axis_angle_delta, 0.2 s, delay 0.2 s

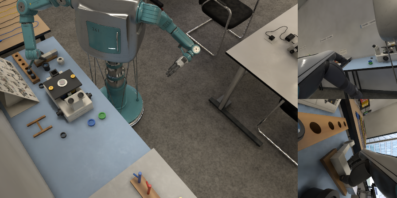R 99 -496 34, -42 27 -87, -55 -83 1, 23, tips 15 28 124, 21 66 125, 4 67 125. L 45 399 150, 46 -58 -67, -83 -1 -55, 96, tips 15 12 123, 21 -106 124, 4 -106 125. Base. Camera 1142 481 1471, -54 -10 -84, -26 96 6

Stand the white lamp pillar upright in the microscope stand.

right position: 0.0 0.0 1.3; gripper: 0.8; thumb: 0.5 4.1 -2.0; index: -0.2 -2.9 -1.2; middle: 0.1 -1.7 -0.7
left position: 0.0 0.0 0.0
base: 0.0 0.0 0.0
